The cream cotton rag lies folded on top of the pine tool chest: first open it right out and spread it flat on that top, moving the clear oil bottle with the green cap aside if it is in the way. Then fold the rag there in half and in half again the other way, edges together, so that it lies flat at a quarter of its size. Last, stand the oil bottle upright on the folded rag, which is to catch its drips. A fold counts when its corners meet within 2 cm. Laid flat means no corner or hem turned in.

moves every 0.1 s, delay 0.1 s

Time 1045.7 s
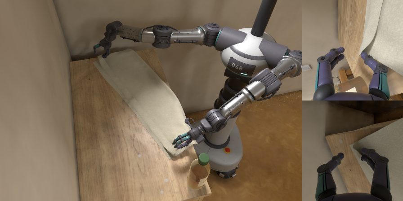C552 R434713491447585495584553509031t500478596i508521597m492521597e510675476 L523712363418542461538591519029t500521596i508480596m492480597e602672405

R493476495 L497477498
R496484497 L499485499
hold
hold
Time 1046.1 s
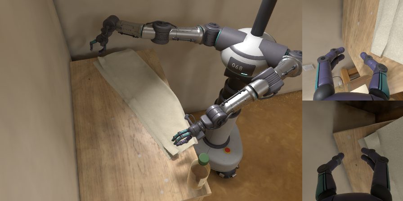C552 R432706490447585495584553509031t500479596i508521597m492520597e509674481 L522705363418542461538591519028t500520596i508480597m492480597e603670405

hold
hold
hold
hold
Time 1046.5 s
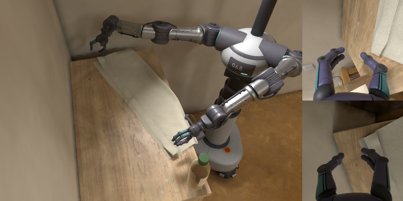C552 R432706490447585495584553509031t500479596i508521597m492520597e509674482 L522705363418542461538591519028t500520596i508480597m492480597e604670405

hold
L500499500
hold
hold
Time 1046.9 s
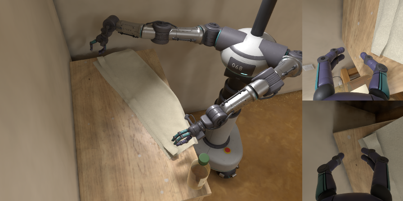C552 R432706490447585495584553509031t500479596i508521597m492520597e509674482 L522705363418542461538591519028t500520596i508480597m492480597e603670405

hold
R503502509499496501500t500499500i500501500m500501500 L501496505499496500500t500501500i500499500m500499500
R506506516499493503500t500495500i500505500m500505500 L503494508499492501500t500505500i500495500m500495500
R510514515499495505500t500493500i500507500m500507500 L506502507499494501500t500508500i500492500m500492500
R513521511499498504500 L508514505t500511500i500489500m500489500
